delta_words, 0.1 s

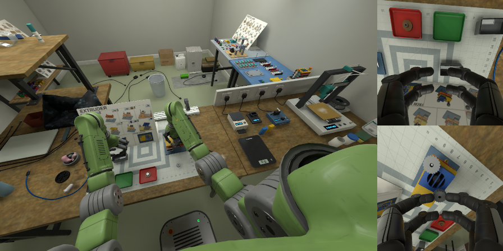R -95 679 417, -11 99 -11, 73 0 -68, 18, tips 18 -17 130, 18 17 130, -18 10 128, -18 -10 128. L -388 647 337, 3 100 1, -96 4 -27, 22, tips 18 19 131, 18 -19 131, -18 -19 131, -18 19 131. Base. Camera 789, 0 78 63, 100 0 0

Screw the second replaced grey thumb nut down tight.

R left 6 down 2 away 7 tipnear 1 cw 31 close 15t500506498i500490496m500496499r500503499 L right 0 close 1i500500500m500500500r500500500 B500500500
